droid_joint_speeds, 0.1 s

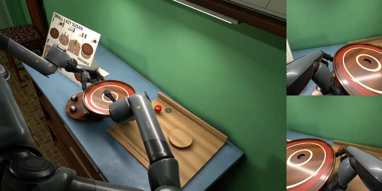R joints 60 58 -59 118 -126 57 -94, 489 30 99, -6 49 -87, 100 3 -5, 64, tips 18 -7 123, 29 101 125, 6 44 74, -13 40 67. L joints 52 118 -85 143 35 -17 104, 462 266 99, 6 -50 -87, -98 -21 5, 64, tips 18 7 123, 29 -102 125, 6 -44 75, -13 -40 66. Torso joints 630. Base. Camera 126 -526 776, 47 59 -65, 80 -60 4

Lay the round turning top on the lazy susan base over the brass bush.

[0.14, -0.44, -0.09, -0.09, -0.14, 0.17, 0.10, 0.49, 0.000, 0.000, 0.000, 0.000, 0.000, 0.000, 0.000, 0.000, 0.000, 0.000, 0.000, 0.000, -0.81, 0.56, 0.41, 0.00, -0.65, 0.49, 0.66, 0.38, 0.000, 0.000, 0.000, 0.000, 0.000, 0.000, 0.000, 0.000, 0.000, 0.000, 0.000, 0.000, 0.003, 0.000, 0.000, 0.00]
